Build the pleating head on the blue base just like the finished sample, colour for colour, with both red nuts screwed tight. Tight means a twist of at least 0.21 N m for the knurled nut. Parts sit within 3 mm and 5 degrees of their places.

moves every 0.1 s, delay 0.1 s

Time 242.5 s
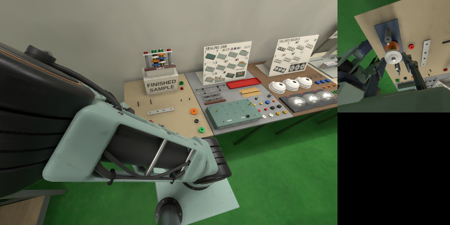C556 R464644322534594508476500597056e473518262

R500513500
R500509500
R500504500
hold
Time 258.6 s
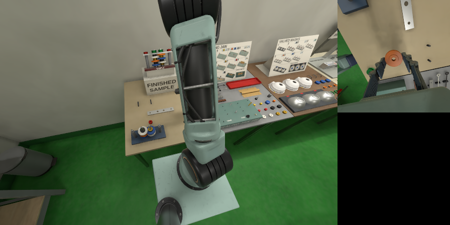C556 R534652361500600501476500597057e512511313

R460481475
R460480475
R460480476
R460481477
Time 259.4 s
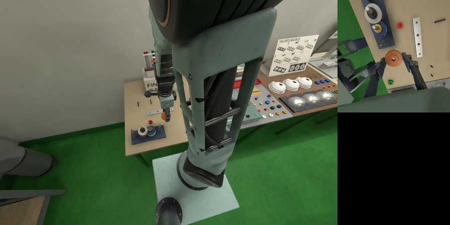C556 R498635339500600500476500597057e513499282

R461497477
R467500481
R474503485
R483506490
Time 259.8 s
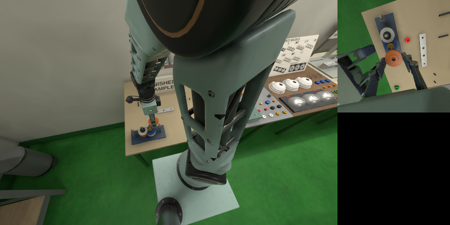C556 R481633328501600500476500597057e512499277

R492508495e488503498
Re492502498
R500501500
hold
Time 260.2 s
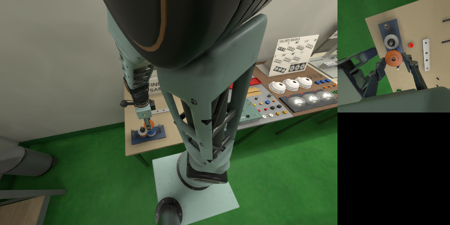C556 R476635325500600499476501597057e508500276

hold
hold
R500503501
R499506502
R499507501
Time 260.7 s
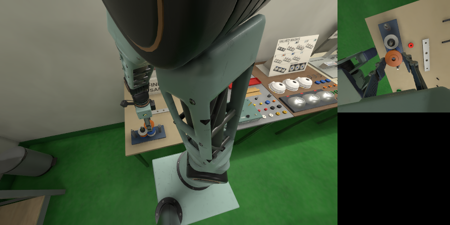C556 R476636325500600499475501597057e507500277

R500507500
R500509500
R500512501
R500517500
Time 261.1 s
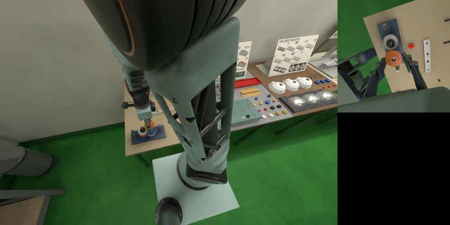C556 R476639326500600499476501597057e503501278

R500519500
R500516500
R501510500
R500505500
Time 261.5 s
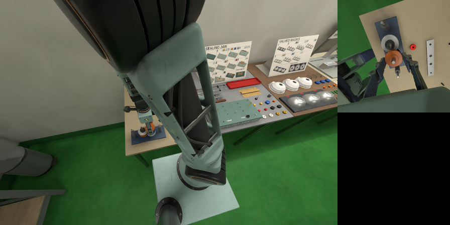C556 R476647326500600499476501597057e497504281

hold
R500500500
hold
R500500500500500500514
R500500500500500500513
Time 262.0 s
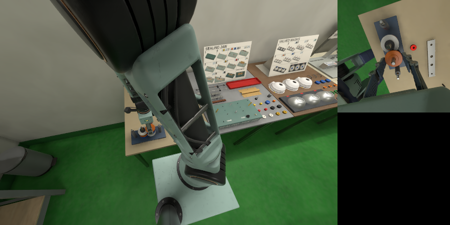C556 R476648326500600499476501597057e496505282

hold
hold
R500499500
R500492500
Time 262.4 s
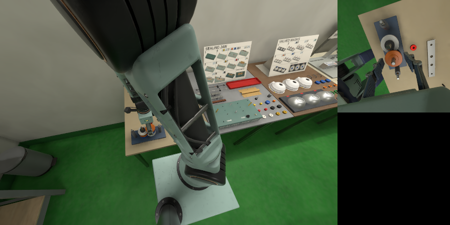C556 R476648326500600499476501597070e496505282

R501484501
R502476506
R504472513
R507477523
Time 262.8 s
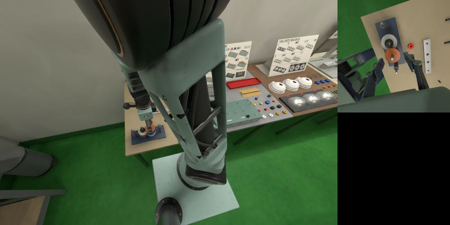C556 R476640327500600500475500597070e501502279

R509488532
R511503540500501499500
R512515543
R513522543
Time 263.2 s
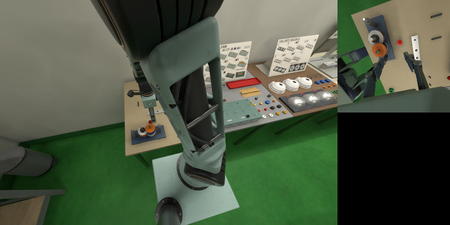C556 R480636340500600499476501597070e501503283

R513525543
R513526541
R511525537501501501500
R509522531
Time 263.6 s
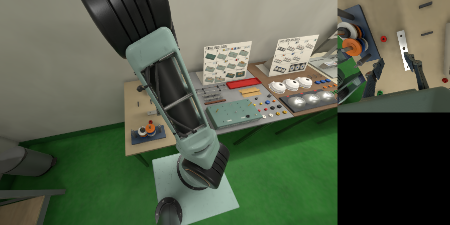C556 R486648361501600499476502597070e492512300

R507518523
R504515514
R502512507
hold
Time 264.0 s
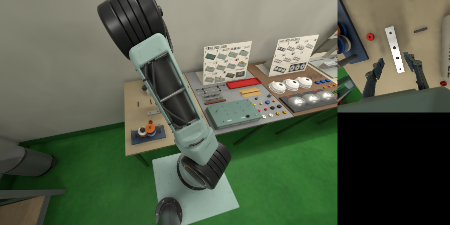C556 R489656370500600499477501597070e489520312

R500501500
hold
hold
R499508502500500500480
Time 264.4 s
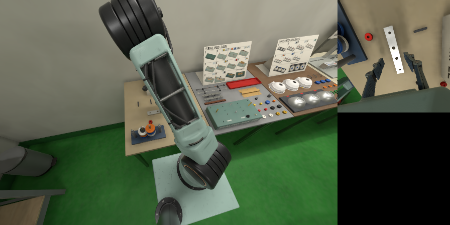C556 R489657370500600499477501597070e489521313

R498517503
R498522503
R499522502
R499517501
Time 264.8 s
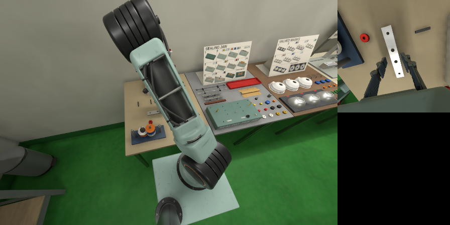C556 R488664371500600499477501597050e488525316

R500512500
R500506500
hold
hold
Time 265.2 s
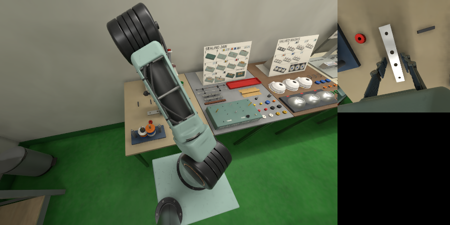C556 R488669371500600499477501597050e487528320

hold
R500500500500500500470
hold
hold
hold
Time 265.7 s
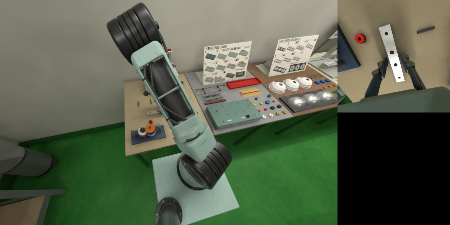C556 R488669372500600499477501597038e487528320

hold
hold
R500495499
R500487499
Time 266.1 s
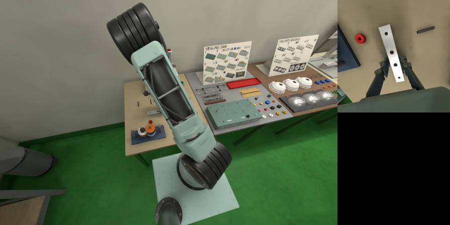C556 R488669372500600499477501597031e487528320

R496477493
R491470482
R486467472
R482468464500499500500
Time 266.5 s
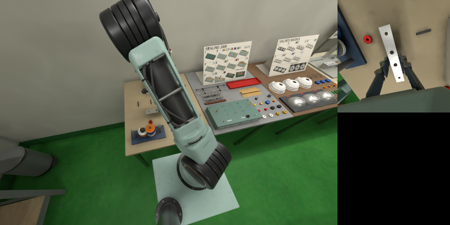C556 R486660368500600500477500597031e488521312

R480470460
R480471459
R480472460499500499500
R481473461
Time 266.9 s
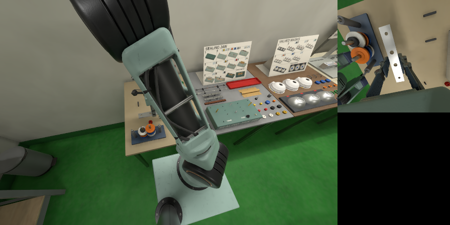C556 R478646351499600500476499597031e492510294

R483477465
R485481469
R489489478
R493498487
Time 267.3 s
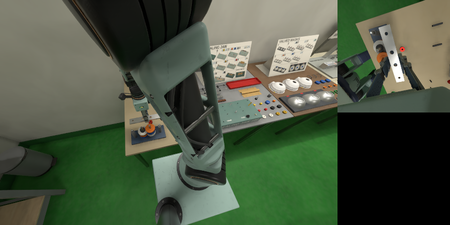C556 R470635335500600500476500597031e499503280

R496502494
R499502498
hold
hold
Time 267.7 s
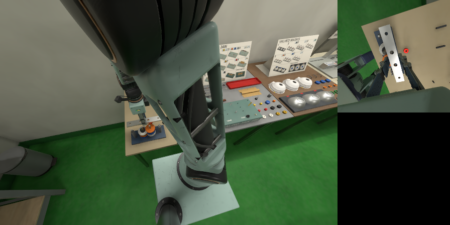C556 R468635331500600500476500597031e500502278

hold
hold
R501500493
R503501486
R504501484
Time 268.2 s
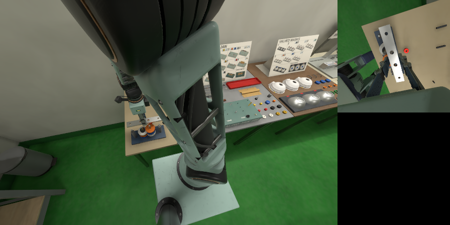C556 R469635330500600499476501597031e501502278

R503501487500499500500
R502503492
R500505497
R500506499
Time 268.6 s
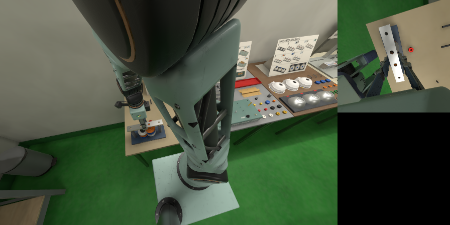C556 R470636324500600500475500597031e503501276

R500507500
R500511500
R500514500
R500513500
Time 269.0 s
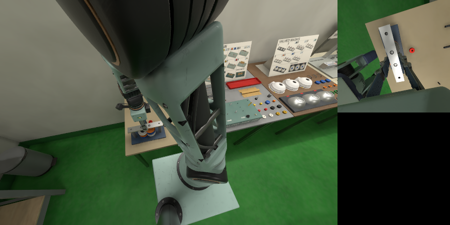C556 R470640324500600499475501597031e500502277

R500509500
R501505500
hold
R500500500
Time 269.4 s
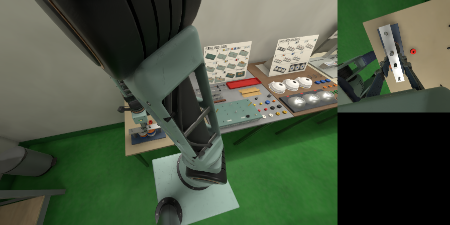C556 R470645324500600499475501597031e496504279

hold
R500500500500500500515
hold
hold
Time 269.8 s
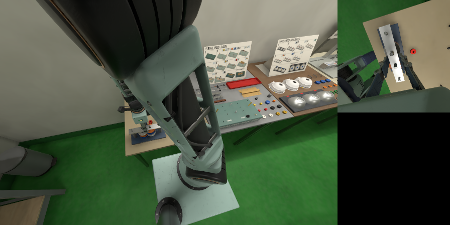C556 R470645324500600499475500597039e496504279

hold
R500499500
R500492501
R500484502500498500500
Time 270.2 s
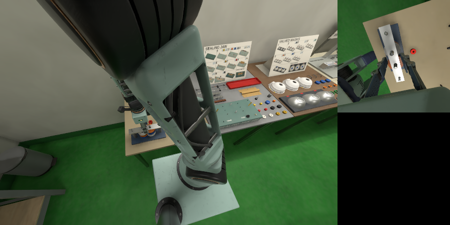C556 R470644324500600499475500597046e497504279

R500479507500490500500
R500479513500479500500
R501484517500468500500
R501490519500461500500
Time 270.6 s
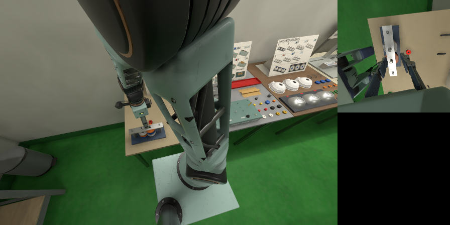C556 R470636327500600500460500592046e503501278

R502498521500458500500e495503511
R502505521499457500500
R501511518499457500500
R501515516500457500500
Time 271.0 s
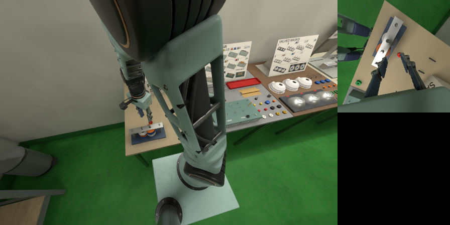C556 R471636337500600499410501544046e502502283

R501518513501457501500
R501519512500457501500
R501519511500457501500
R501520511500457501500
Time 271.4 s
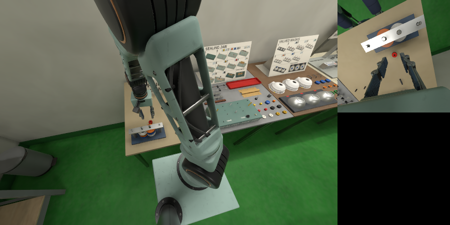C556 R471644343501600500402500480046e499506292

R501521510500461500500
R501522510500467500500
R500519507500481501500
R500513504500494501500
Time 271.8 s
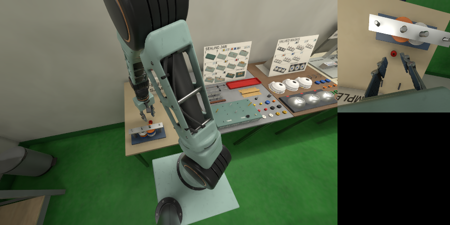C556 R472653347501600500427500432046e497511302

R500507501
hold
hold
hold
R500506500
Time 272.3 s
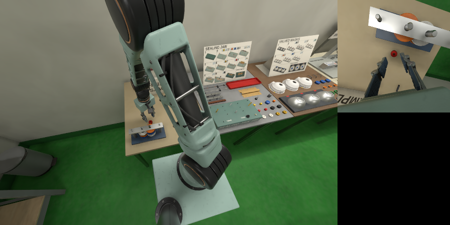C556 R471656348500600500428500431046e496513306

R500512500
R500518501
R500520501
R500519500
